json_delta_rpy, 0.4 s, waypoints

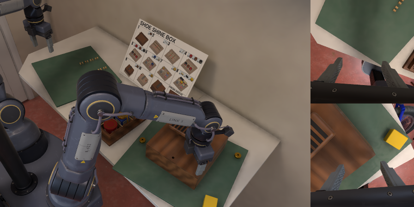R 383 -423 1051, 0 0 -100, -52 -85 0, 74. L 356 406 1119, 0 0 -100, 26 -96 0, 80. Base. Camera -108 -627 1825, 55 44 -71, 66 -75 5

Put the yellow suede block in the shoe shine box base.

{"right": {"position": {"x": -22.8, "y": -86.2, "z": -27.0}, "rotation": {"roll": 0.0, "pitch": 0.1, "yaw": -26.1}}, "left": {"position": {"x": -0.1, "y": 0.9, "z": -0.1}}, "base": {"forward": 0.3, "left": 0.0, "turn_left": 0.0}}
